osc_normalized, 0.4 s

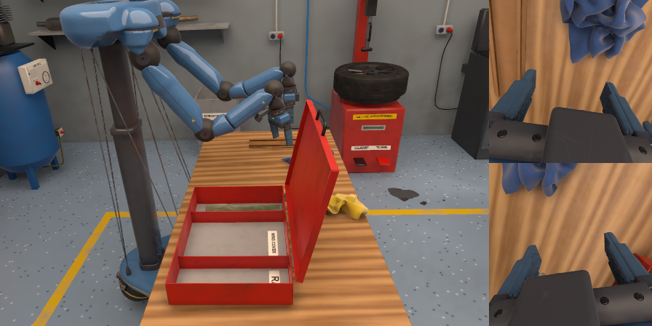R 591 -138 195, 16 10 -98, 53 -85 0, 87. L 639 64 216, 5 -1 -100, 0 -100 1, 89. Base. Camera 486 -1609 834, -4 89 -45, 100 2 -4

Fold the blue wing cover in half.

[0.230, 0.044, 0.065, -0.008, 0.018, 0.134, -0.92, 0.003, 0.006, 0.002, 0.003, -0.004, -0.010, -0.98, 0.000, 0.000, 0.000]
